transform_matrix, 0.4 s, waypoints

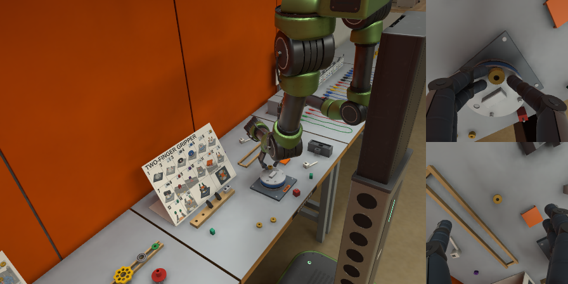R 438 -346 936, -1 0 -100, -87 50 1, 126, tips 0 -75 145, 12 74 146, -12 74 146. L 373 -89 883, 0 2 -100, -68 -73 -1, 27, tips 0 23 145, 12 -21 147, -12 -21 146. Base. Camera -293 983 1883, 57 -60 -56, -76 -64 -10
right matrix: -0.496 -0.868 -0.006 0.438 -0.868 0.496 0.000 -0.346 0.003 0.005 -1.000 0.936; gripper: 0.126; thumb: 0.000 -0.075 0.145; index: 0.012 0.074 0.146; middle: -0.012 0.074 0.146
left matrix: 0.732 -0.681 -0.005 0.373 -0.681 -0.732 0.018 -0.089 -0.015 -0.010 -1.000 0.883; gripper: 0.027; thumb: 0.000 0.023 0.145; index: 0.012 -0.021 0.147; middle: -0.012 -0.021 0.146
base: 0.000 0.000 0.000

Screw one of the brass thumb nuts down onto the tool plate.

right matrix: -0.496 -0.868 -0.006 0.438 -0.868 0.496 -0.001 -0.345 0.004 0.005 -1.000 0.936; index: 0.012 0.075 0.146; middle: -0.012 0.074 0.147
left matrix: 0.998 0.069 0.001 0.374 0.069 -0.998 0.001 -0.090 0.001 -0.001 -1.000 0.875; gripper: 0.026; thumb: 0.000 0.022 0.145; index: 0.012 -0.021 0.146
base: 0.000 0.000 -0.001
